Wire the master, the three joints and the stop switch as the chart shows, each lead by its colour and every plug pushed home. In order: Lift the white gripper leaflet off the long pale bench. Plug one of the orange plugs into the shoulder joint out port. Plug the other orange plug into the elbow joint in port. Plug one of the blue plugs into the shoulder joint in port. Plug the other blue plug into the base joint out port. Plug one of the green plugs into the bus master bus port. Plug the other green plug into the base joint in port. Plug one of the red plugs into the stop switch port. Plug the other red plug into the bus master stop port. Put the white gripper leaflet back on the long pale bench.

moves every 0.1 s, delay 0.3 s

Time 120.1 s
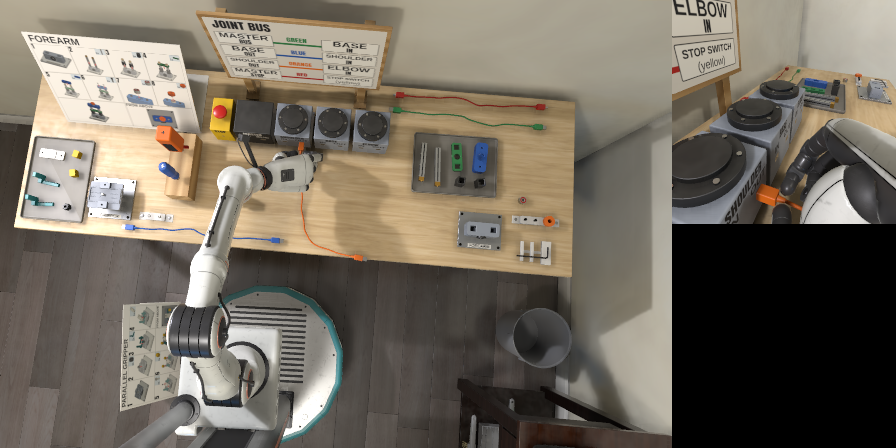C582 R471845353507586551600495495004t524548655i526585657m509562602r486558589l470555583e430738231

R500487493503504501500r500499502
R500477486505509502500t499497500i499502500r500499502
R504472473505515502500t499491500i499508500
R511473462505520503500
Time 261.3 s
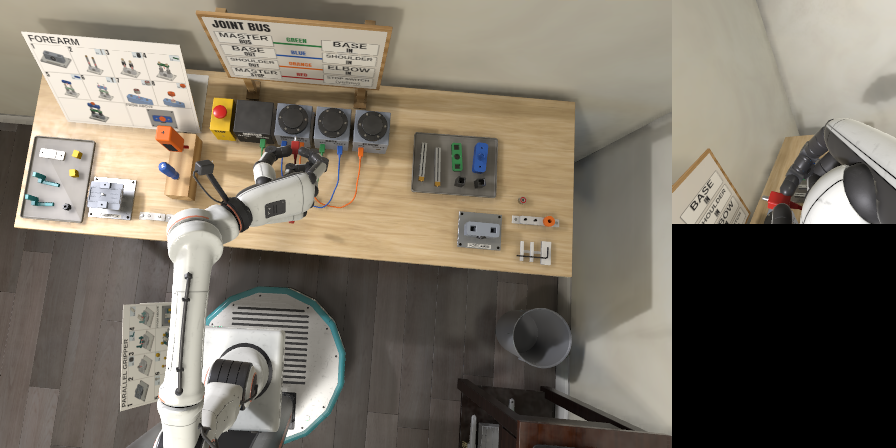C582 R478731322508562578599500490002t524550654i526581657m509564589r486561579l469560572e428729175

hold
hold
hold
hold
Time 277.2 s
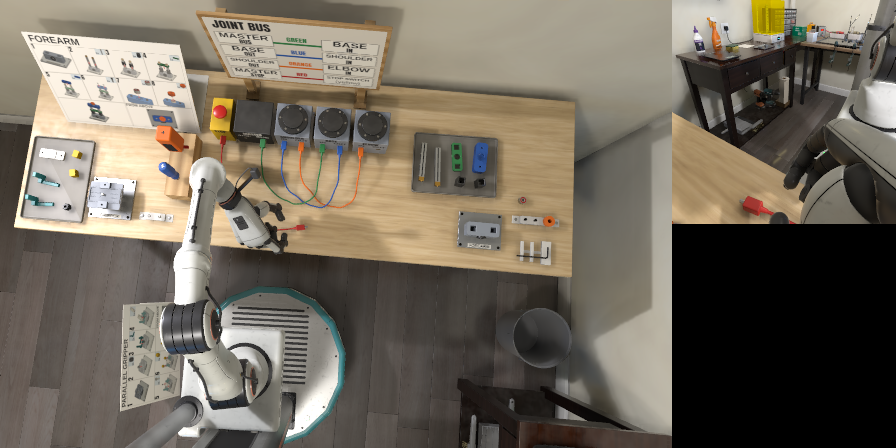C582 R460843296552585510518501402017t524540654i524594656m509562605r486557594l469555585e426739232

R519512504500499500500
R522514504500498500500
R518513503500498500500
R512512501
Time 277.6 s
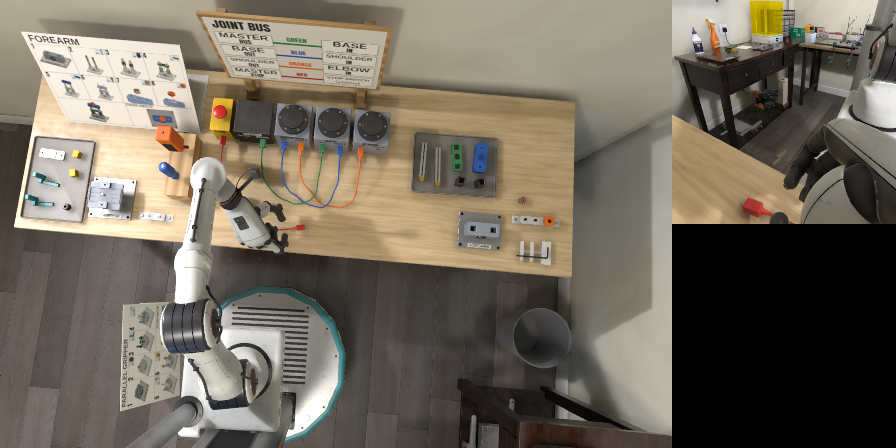C582 R461844296552585509517500401017t524540654i524594656m509562605r486557594l469555585e426740233

R506510500
R502506499
hold
hold
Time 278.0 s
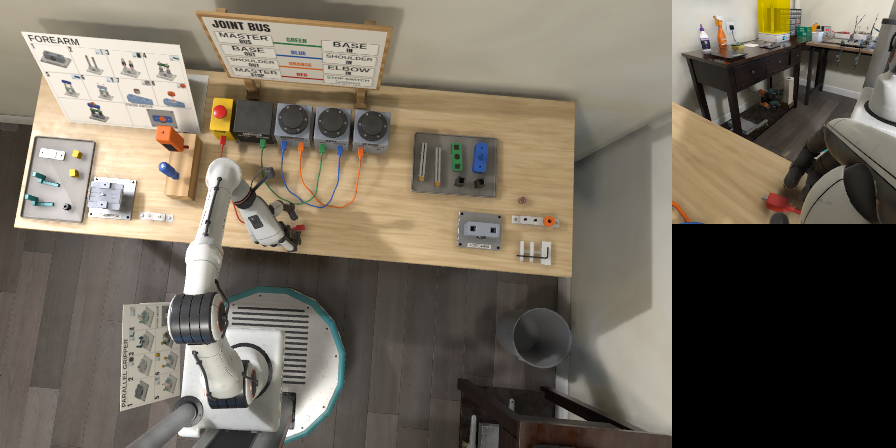C582 R469850298552585510519500402017t524540654i524594656m509562605r486557594l469555585e429742237

hold
R501500500
R501501500
R501502499
R500502499
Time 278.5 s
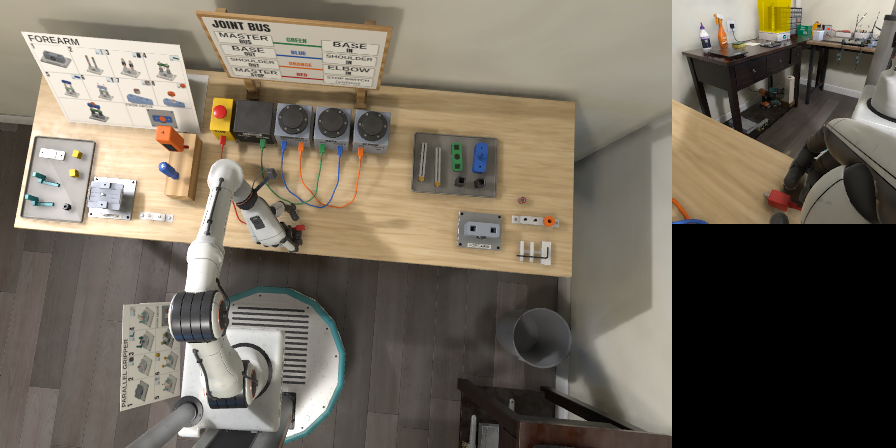C582 R470852298552585510519500402017t524540654i524594656m509562605r486557594l469555585e429742238

hold
R500501500
R501502499
R501502499
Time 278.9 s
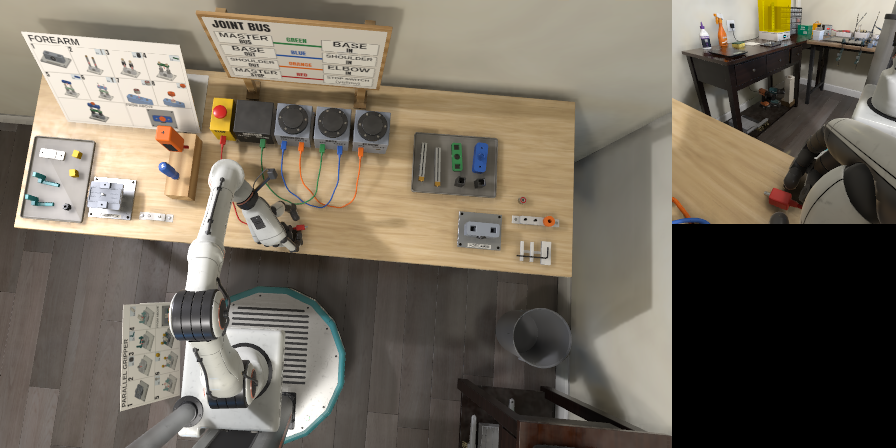C582 R470853298552585510519500402017t524540654i524594656m509562605r486557594l469555585e429743238

R500502499
R500499499
hold
hold
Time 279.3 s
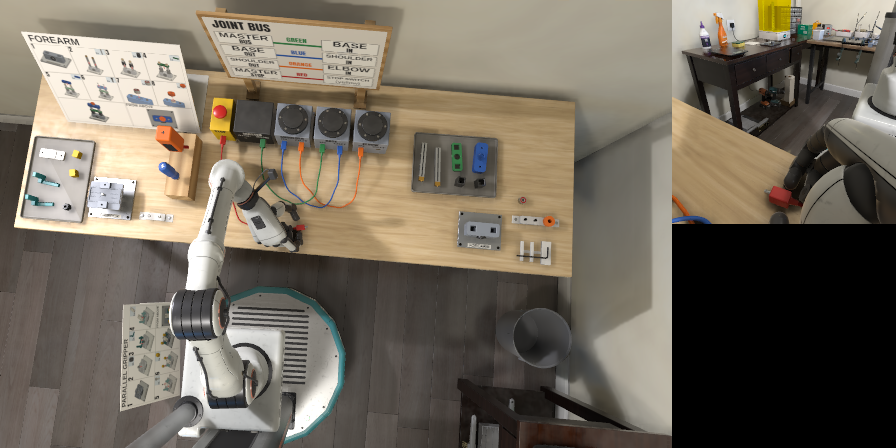C582 R470854298552585510519500402017t524540654i525593656m509562605r486557594l469555585e429743239

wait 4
R500499499t500502500i500498500
Rt500505500i500495500
hold
Ri501495500
Ri501495500
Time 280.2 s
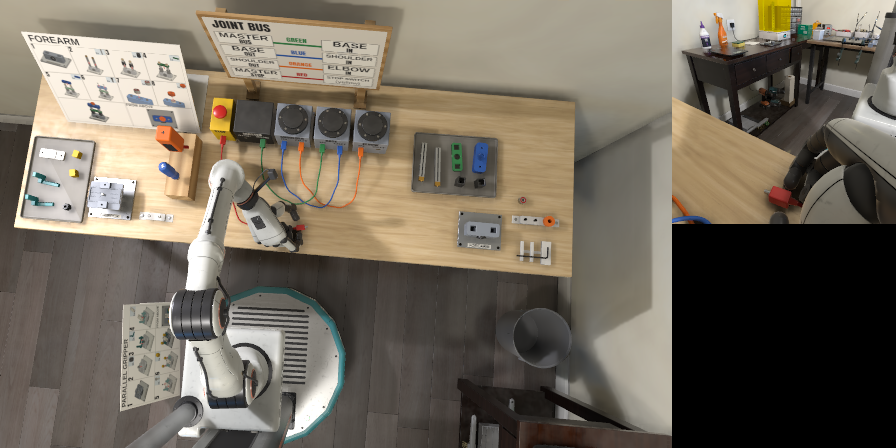C582 R470854298552585510519500402016t525540654i525593656m509562605r486557594l469555585e429743239

Rt500501500
Rt499502500i500495500
Rt499503500i500495500
Rt500504500i500495500
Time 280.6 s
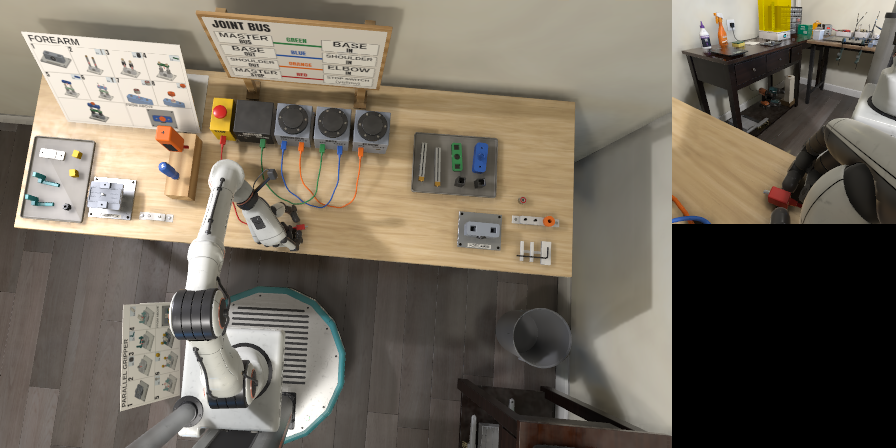C582 R470854298552585510519500402008t525545654i525587656m509562605r486557594l469555585e429743238

Rt500504500i500495500
Rt501503499i501496498r500500499l501500499
Rt502512494i503488492m500500496r500500496l501501497
Rt503520489i504481487m500499495l501501496
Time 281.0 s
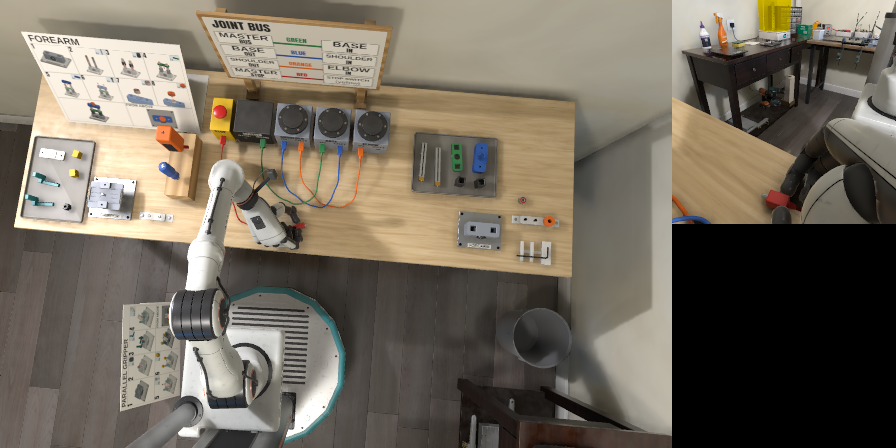C582 R470854298552585510519500402003t524547654i525582657m509562605r486557594l469555585e429743238

Rt503521489i504480487m500500495r500500496l501501496
Rt503522490i503478487m500500495r500500496l501501496
Rm500500496r500500496
Rm500500496r500501496l500501497
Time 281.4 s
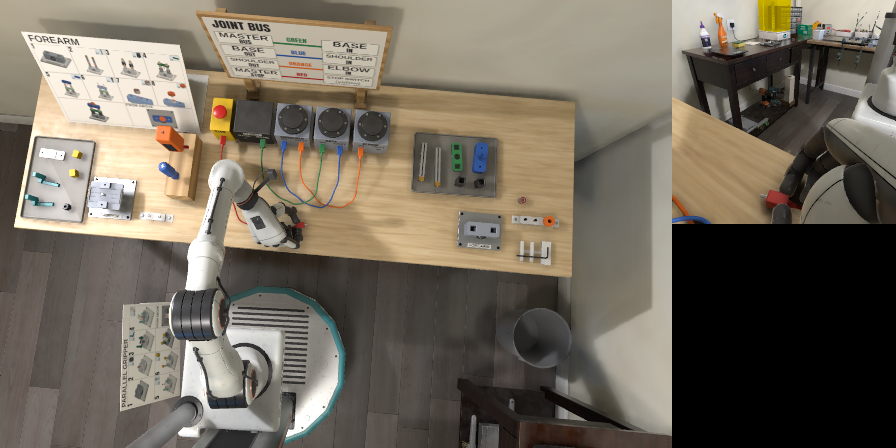C582 R470854298552585510519500402000t525549653i528581656m509561602r486557591l470556582e429743238

Rm500500496r500501496l500501497
Rm500500496r500501496l500501497
R500497500500499500500m500500496r500501496l500501497
R497488500502494500500
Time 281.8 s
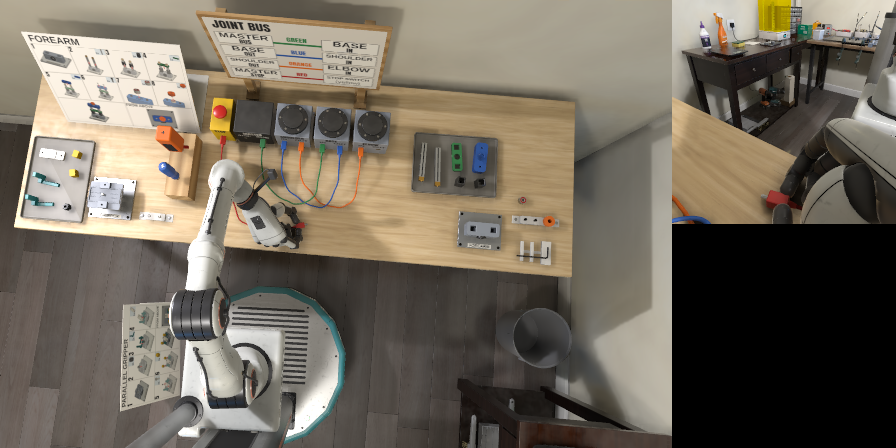C582 R470854298552585510519500402000t524550654i526581657m509561596r486557586l470557577e429743238

R494478501504488500500m500502498r499502498l500501498
R487472504505482501500
R481473509505478501500
R474478516504476500500m500501499r500502499
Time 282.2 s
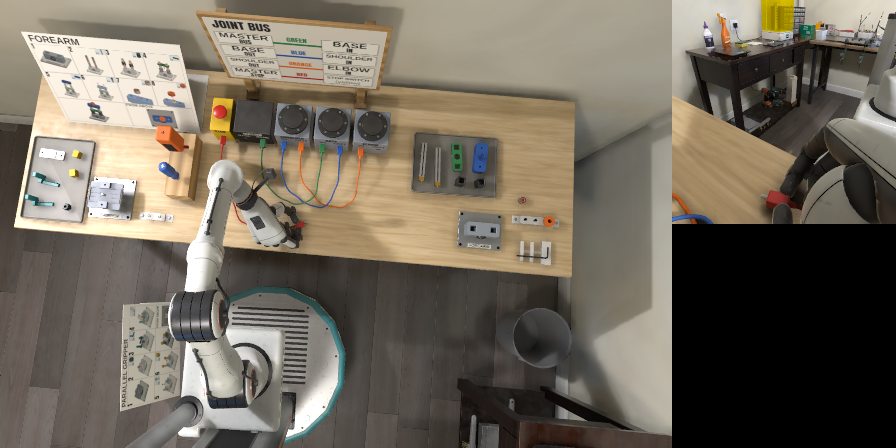C582 R470853299552585511521500402000t524550654i526581657m509561591r486558582l469559574e428741236

R469484522502474499500
R466486526502474499500
R466486527503473499500
R466488529502473499500
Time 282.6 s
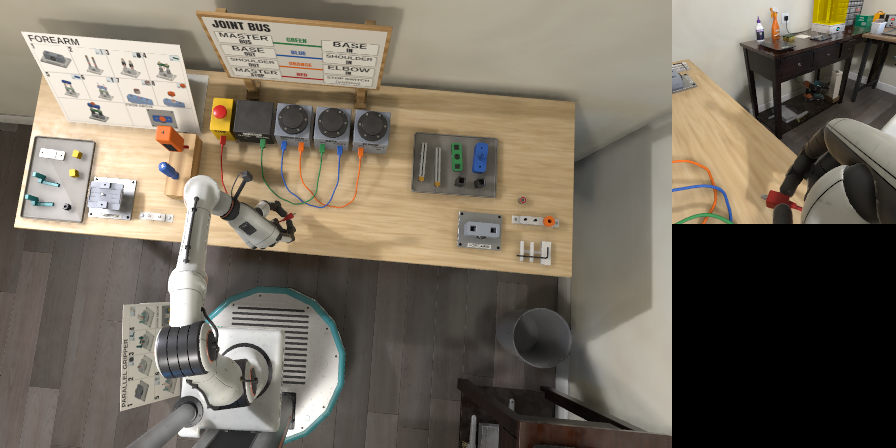C582 R461841304543584534552508415001t524550654i526581657m509564590r486560580l469559572e425734221

R466492532501473499500
R469500537500474498500
R474508539498477497500
R480514537497480497500
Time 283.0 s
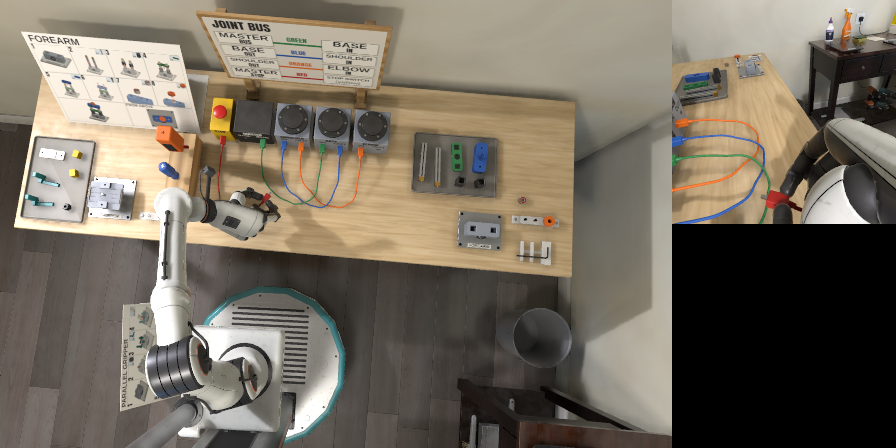C582 R447836316529582549579508439002t524550654i526581657m509564589r486561580l469559572e423732214

R486516532498484498500
R491514526499488498500
R493510519499491498500
R497506510
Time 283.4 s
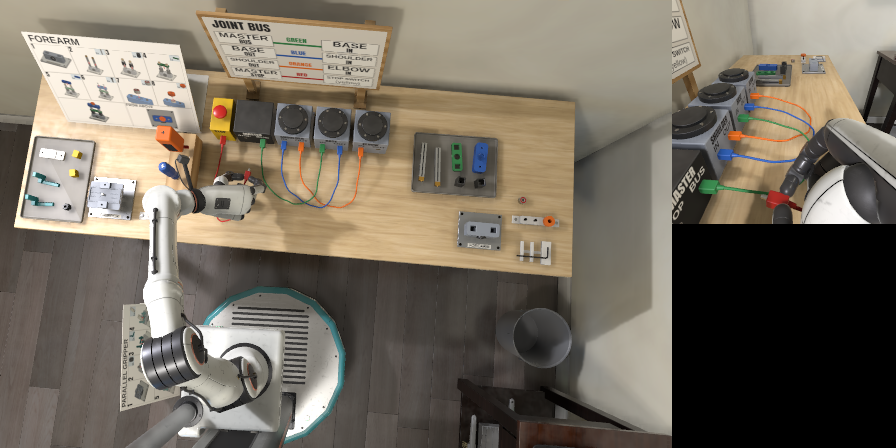C582 R432838334512583555597503474002t524550654i526581657m509564589r486561580l469559572e420734219

hold
R502499499501499501500
hold
R501499499
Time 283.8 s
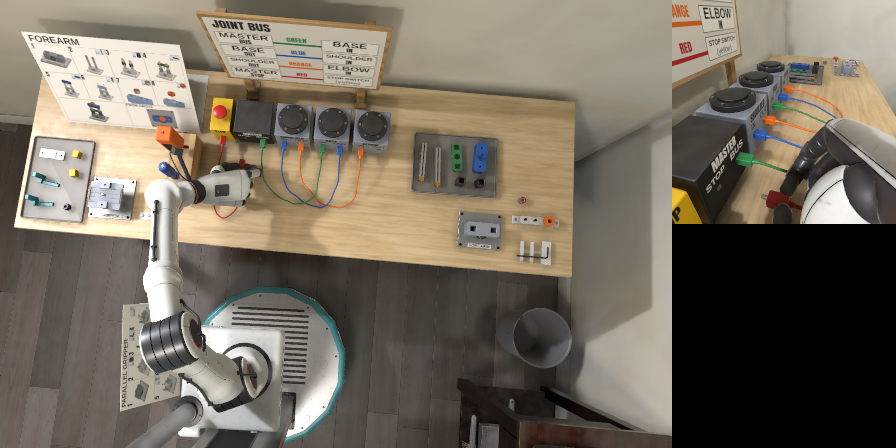C582 R428843343507584554599499488002t524550654i526581657m509564589r486561580l469559572e418737225

R501499501
R502500508
R502501516
R502502519499500500500
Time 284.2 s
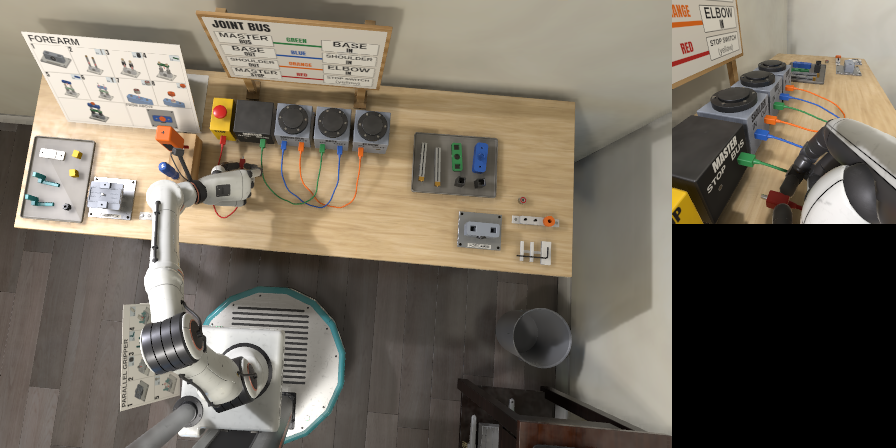C582 R428843343506584554599500489002t524550654i526581657m509564589r486561580l469559572e418736225

R503501518
R503500514
R501500510
R500499505
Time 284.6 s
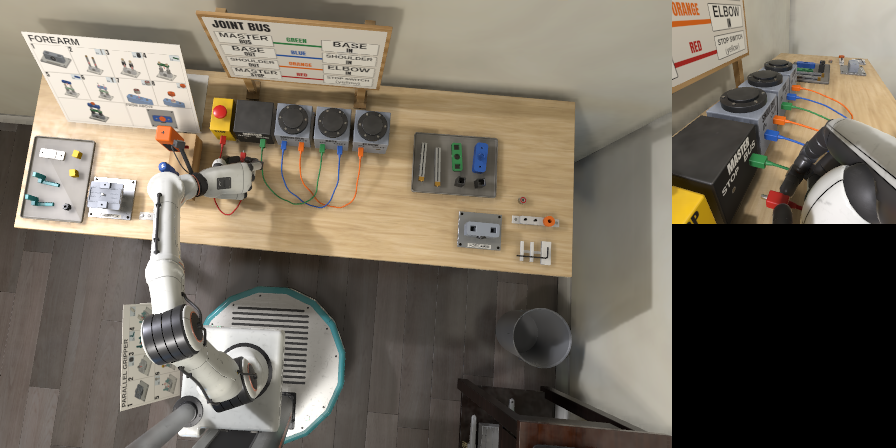C582 R428844349506584554599500489002t524550654i526581657m509564589r486561580l469559572e418739230

R501499501
hold
hold
R500499502501501500500
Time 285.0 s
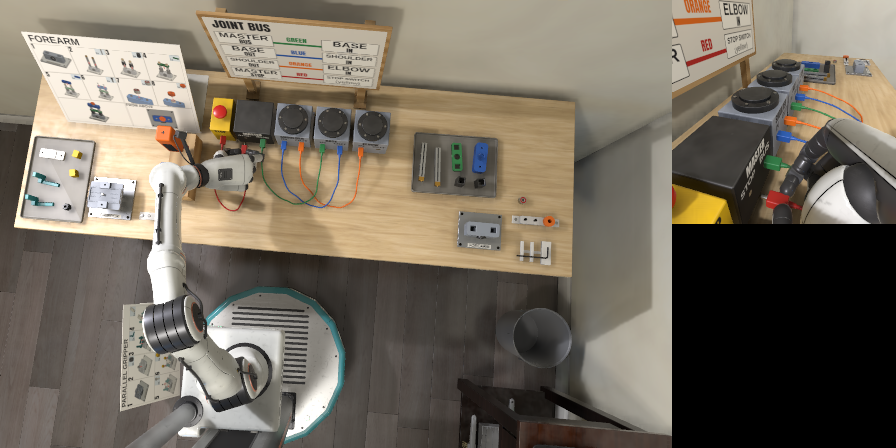C582 R429844354506584553599500489002t524550654i526581657m509564589r486561580l469559572e417741233

R500499506
R500499506500501500500
R501498505
R501499503
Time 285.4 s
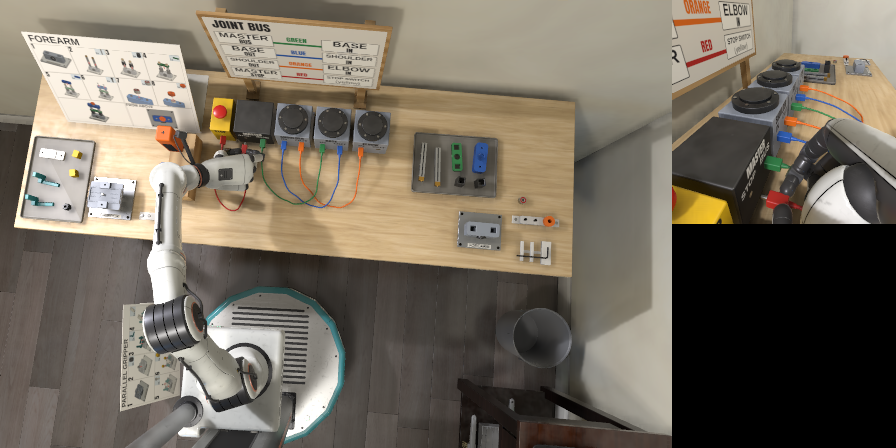C582 R429844355506584554599500488002t524550654i526581657m509564589r486561580l469559572e417741234

R501499503
R501499503
R501498503
hold
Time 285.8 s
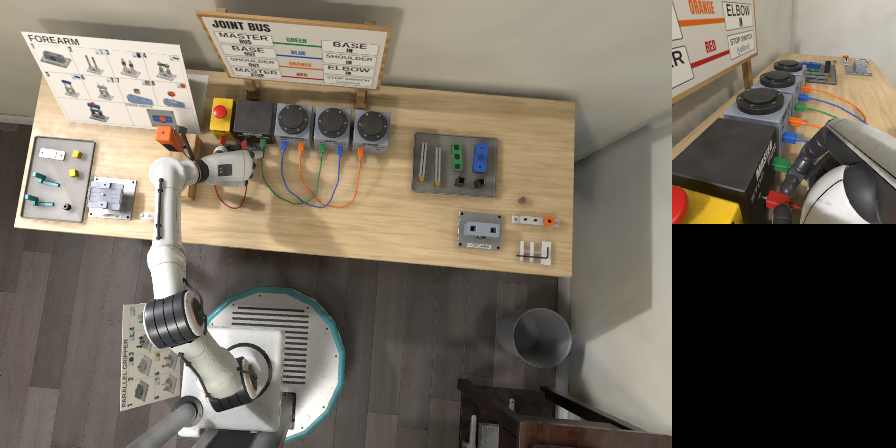C582 R429844357507584554599500487002t524550654i526581657m509564589r486561580l469559572e417742236

hold
hold
R500499501500501500500
R500499502
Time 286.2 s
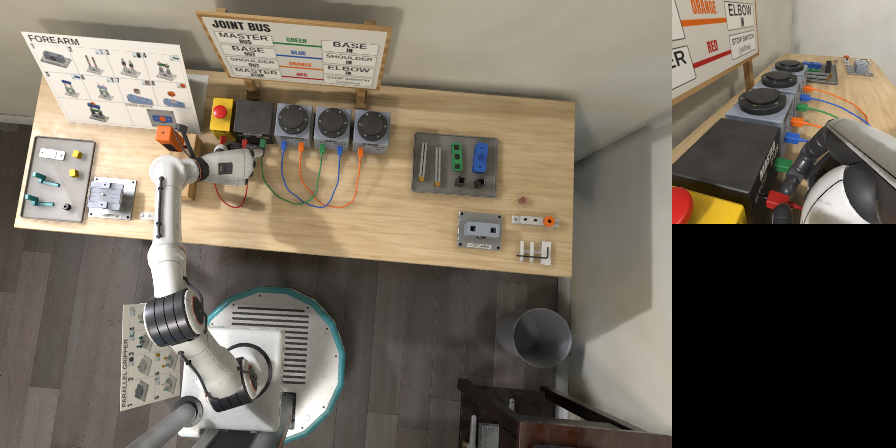C582 R429844358507584554599500487002t524550654i526581657m509564589r486561580l469559572e417743237

R500498503501502500500
R500498503
R500499504500501500500
R500498504500501500500
R500498504500501500500
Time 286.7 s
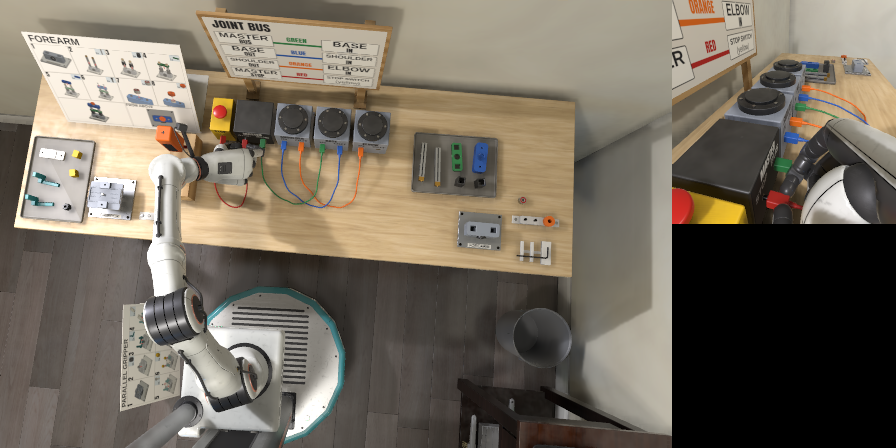C582 R429844359508584554599500485002t523550654i526581657m509564589r486561580l469559572e416744238

R500498505500501500500
R500498505500501500500
R500498505501501500500
R500499506
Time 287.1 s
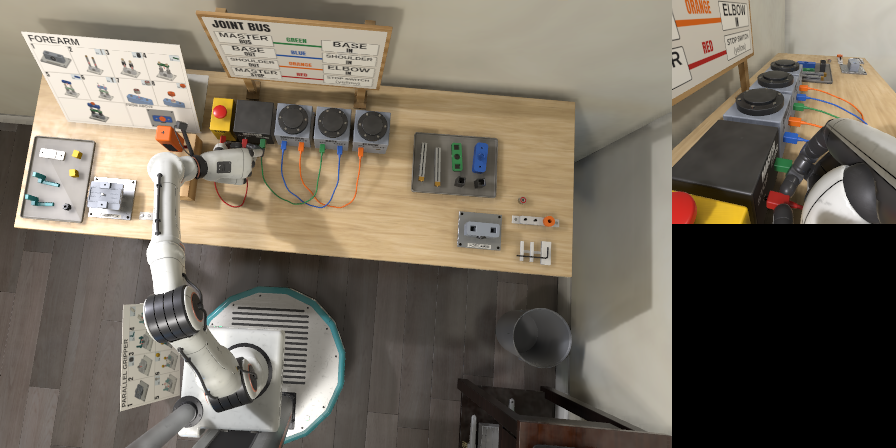C582 R429845359509584553598500483002t523550654i526581657m509564589r486561580l469559572e416744239

Rt506521490i505477485
R500498506
R501499505
R501499505
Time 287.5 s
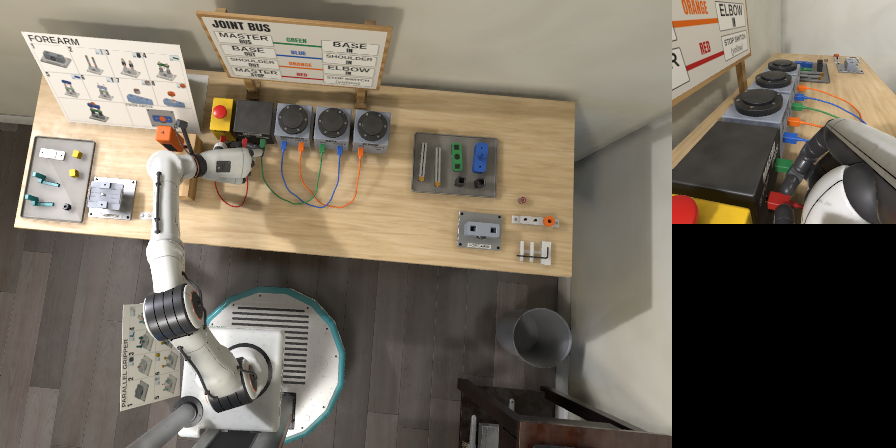C582 R429844360510584554598500481001t522550653i526581657m509564589r486561580l469559572e415745240

hold
hold
R501499502500496500500
R501499499500493500500
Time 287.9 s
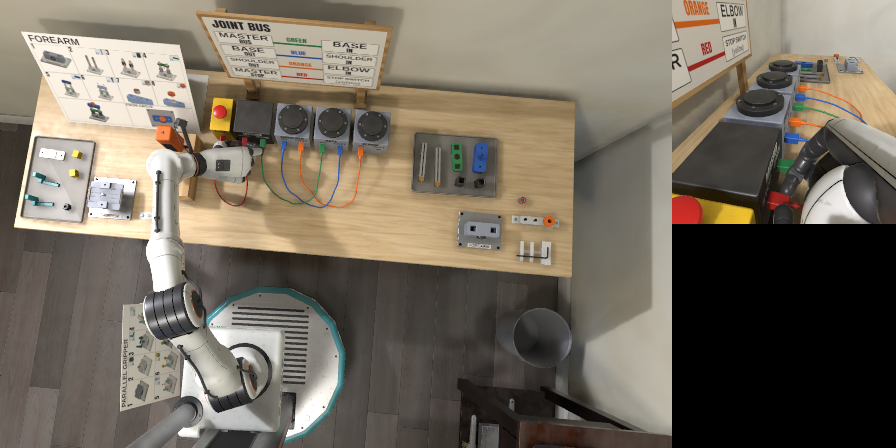C582 R429844360511584554598500480001t523550654i526581657m509564589r486561580l469559572e415745240

R502499497500494500500
R502499496
R501499497499498501500
R501499497
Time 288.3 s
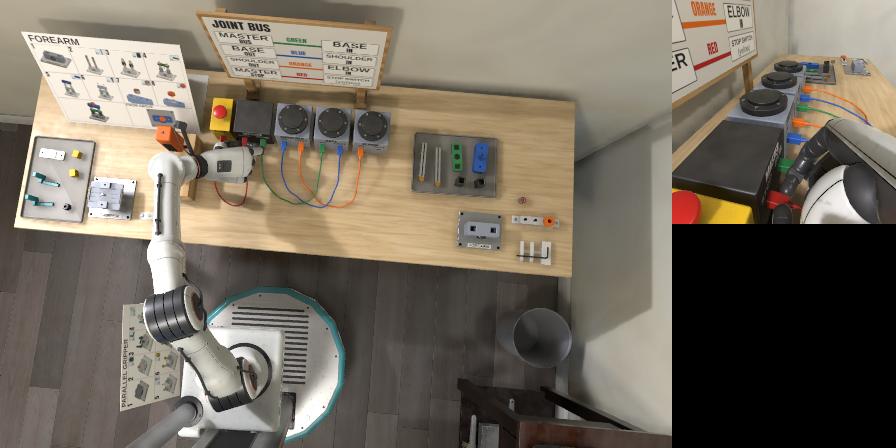C582 R429844360508584554599500486002t524549654i526581657m509564589r486561580l469559572e416744239

hold
hold
R501499499
R502499500t502517493i503483490
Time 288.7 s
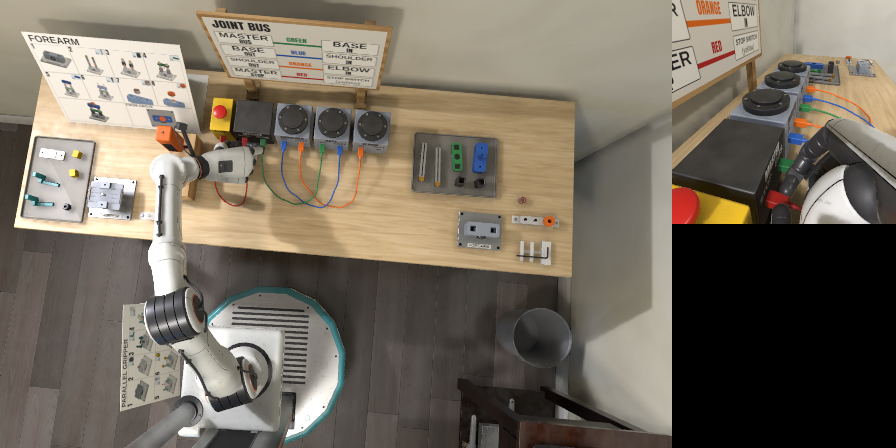C582 R429844360507584554599500488002t525549654i526580657m509564589r486561580l469559572e417743237

R502499501t501506498i501494497
Rt500499500i500501500
hold
R501500500t500498500i500502500
Ri500502500
Rt501499500
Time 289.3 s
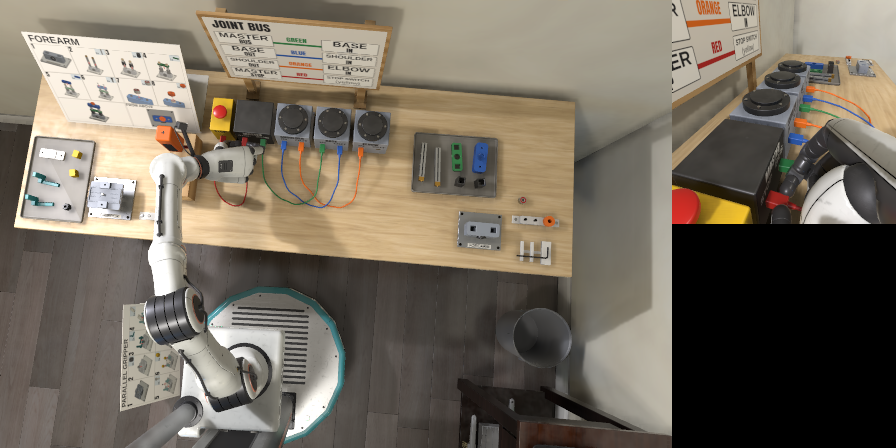C582 R429844360507584554599500488004t524548655i526581657m509564589r486561580l469559572e416743238

Rt501499500i500502500
hold
Ri500503500
Rt500498500
Ri500503501
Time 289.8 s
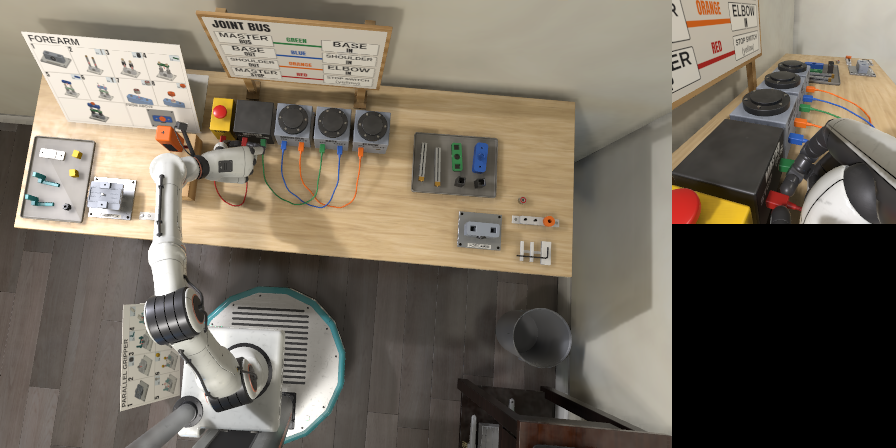C582 R429844360507584554599500488005t525547654i526582657m509564589r486561580l469559572e416743238

hold
R501498499
R501487494501500500500r501500500l499500500
R501475486502500500500t501500500
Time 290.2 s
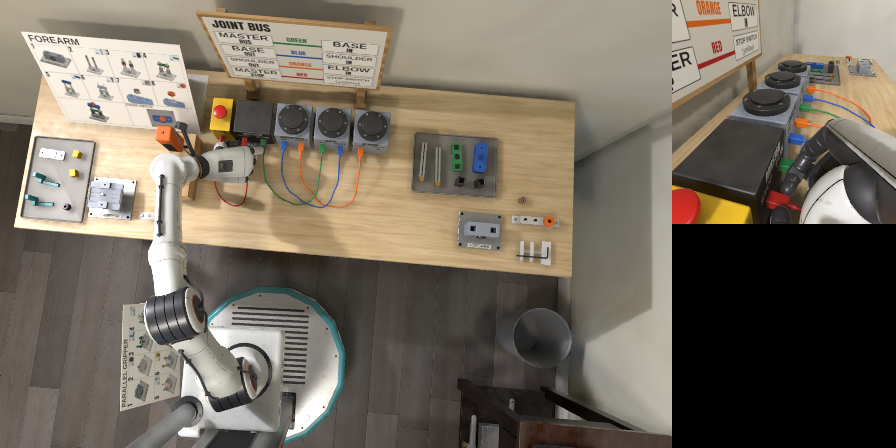C582 R429844360507584554599500488006t525546654i526583656m509564589r486561580l469559572e417743238

R503470476t500503500i500502500m500499503r500499502l500499502
R506474470499500500500i500501500m500499508l502498504
R506480471i500500499m500499508r499497508l502497508
R505486476m499500509r499498506l501499505
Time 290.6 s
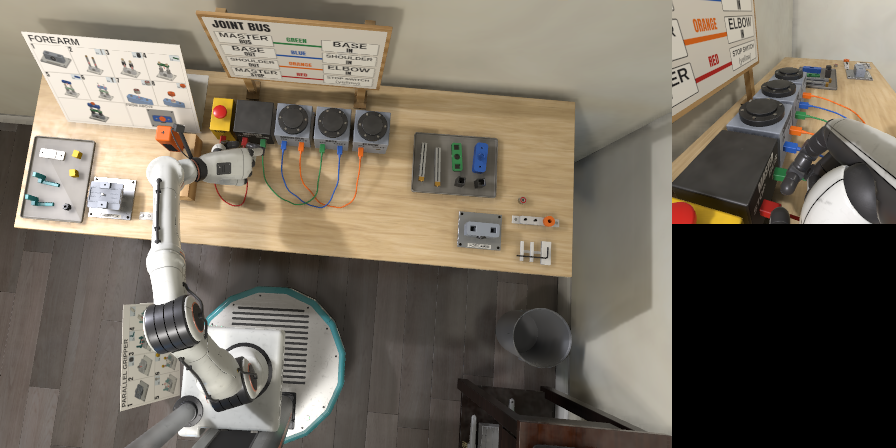C582 R429837356507583555599500488008t525545654i526585657m509564589r487561580l468559572e417741233

R503493486499500500500t499501500m499499508l500499503
Rm500500503r500500503l500500502
Ri499499500m500500503l500500502
Rm500500503r500500503l501500502
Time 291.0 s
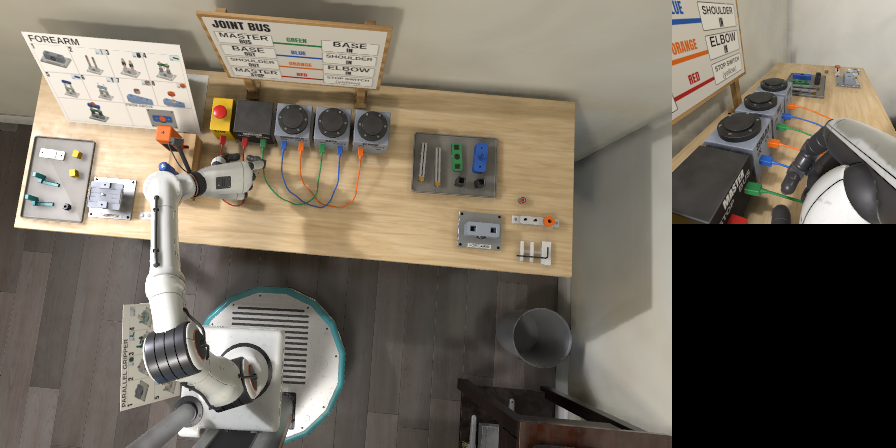C582 R431830346507583555599500488005t525548654i526586656m509563598r486558587l469556579e421734221

R501498497t500496500i499503500m500500503r500500503l501500502
R501496486498498500500t500491500i499508500r500500503l501500502
R500493473496495501500l500500502
R499490459495493501500r500499502l500499502
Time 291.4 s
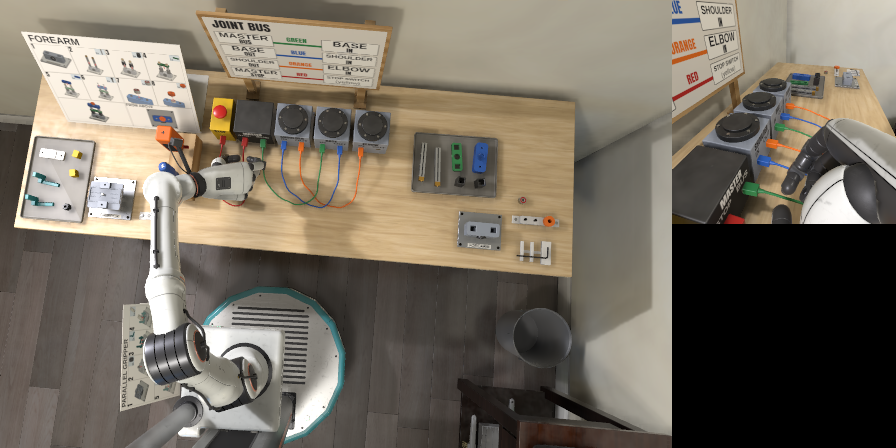C582 R431829345507584554599500488004t524548654i525586656m509562605r486558590l469556582e421734220

R498488450495491501500
R491488444494487501500
R482488443493484501500
R467491451494480501500
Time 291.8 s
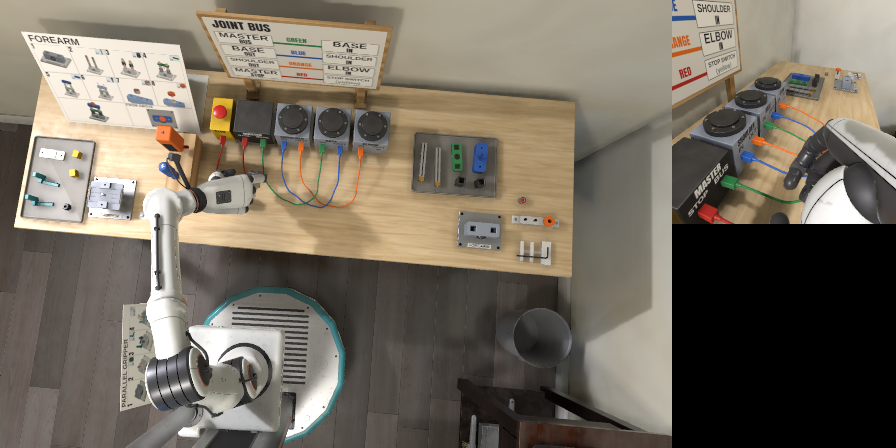C582 R431827334503586550600500495016t524540654i524593656m509562605r486558593l469556584e424730209

R454495462494477501500
R444498473493475501500
R439499480493475501500
R438500482494475500500
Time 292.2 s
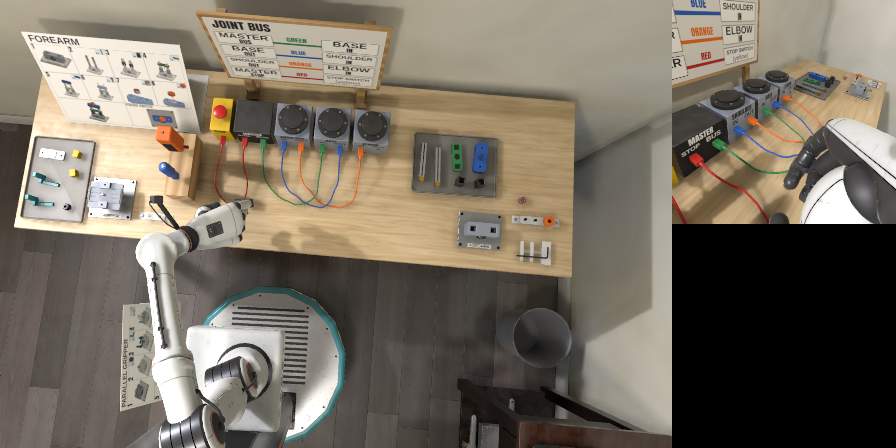C582 R422822310490590543598501519017t524539654i524594656m509562605r486557594l469555585e432728183

R438500482494475500500
R437500481494474500500
R438501480494474499500
R438503478494475499500
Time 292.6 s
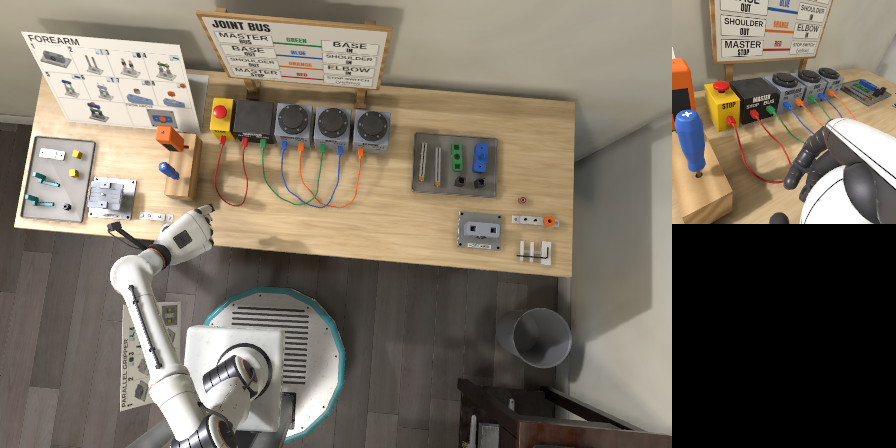C582 R393822298478593528583503556017t524539654i524594656m509562605r486557594l469555585e438729177

R438503477494475499500
R439504476495475499500
R438505475495475498500
R439505474496476498500
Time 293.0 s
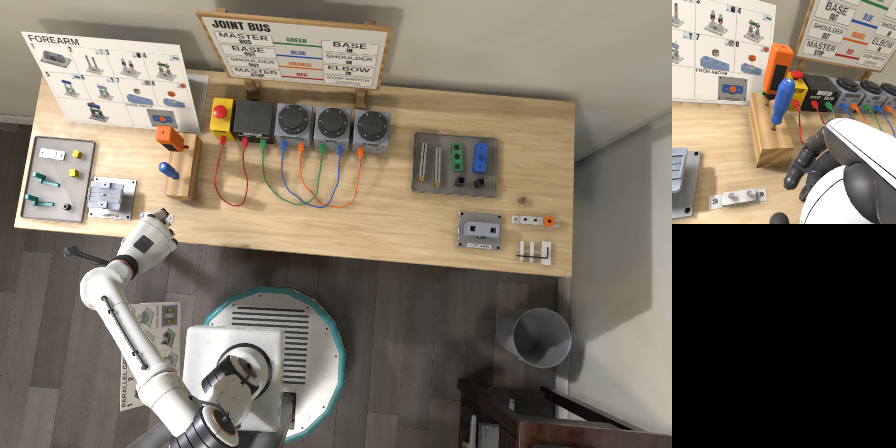C582 R365823288474596511558506582017t524539654i524594656m509562605r486557594l469555585e438729181

R438505473496476499500
R439506473496477499500
R439508472496477498500
R443514470496477498500
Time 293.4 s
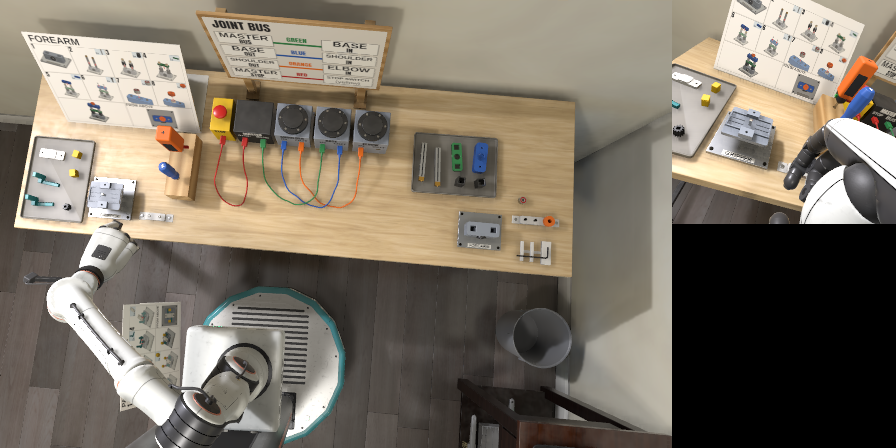C582 R342826277478597498530509595017t524539654i524594656m509562605r486557594l469555585e432728188

R447520467496477497500
R455530464496478495500
R462538461496478494500
R471545460495479493500
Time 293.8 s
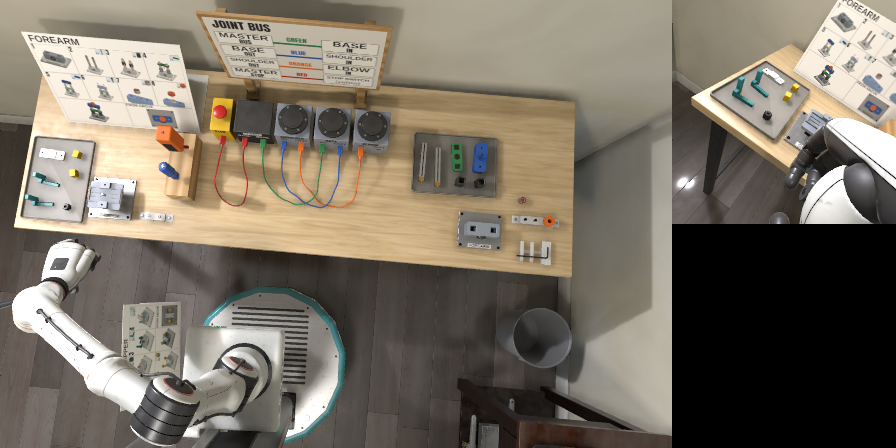C582 R314831262488598485493514599017t524539654i524594656m509562605r486557594l469555585e419729195

R477548461494480493500
R481552461494481493500
R482552460495481493500
R483551460495482493500
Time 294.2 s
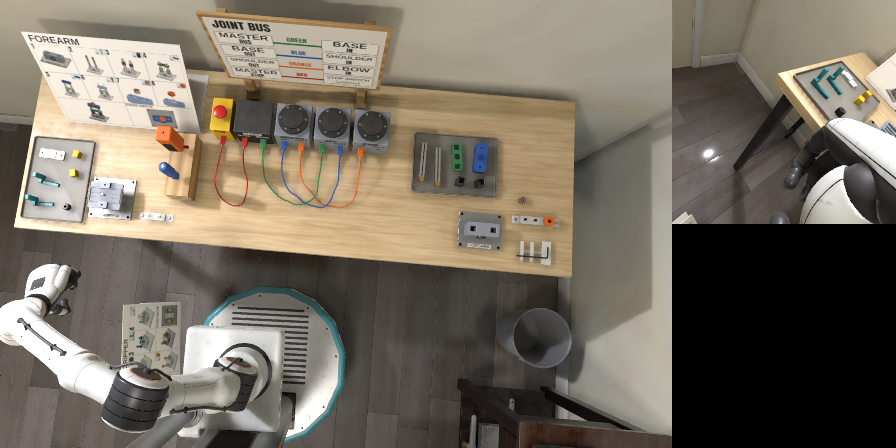C582 R300848245506597478464523591017t524539654i524594656m509562605r486557594l469555585e404733199

R483552460495482494500
R483552460496482494500
R483553460496481495500
R484554462496482496500
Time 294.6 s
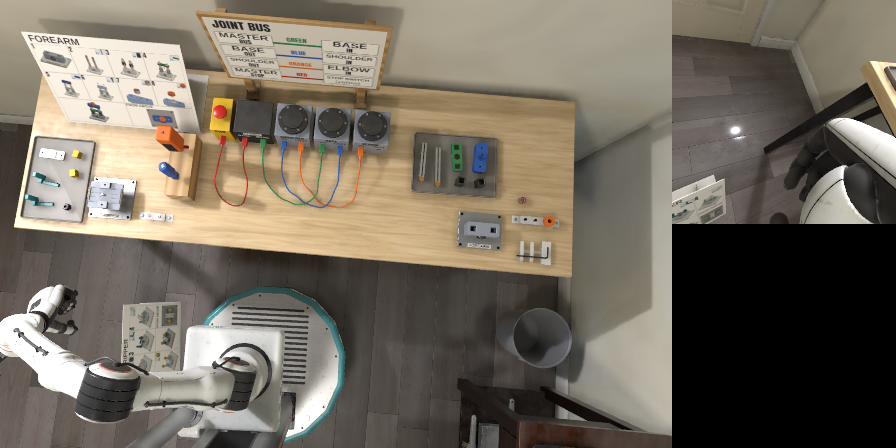C582 R293871227525594475444535575017t524539654i524594656m509562605r486557594l469555585e387740201

R486556464496483496500
R487558467496484497500
R488562471496485497500
R490563476496486498500
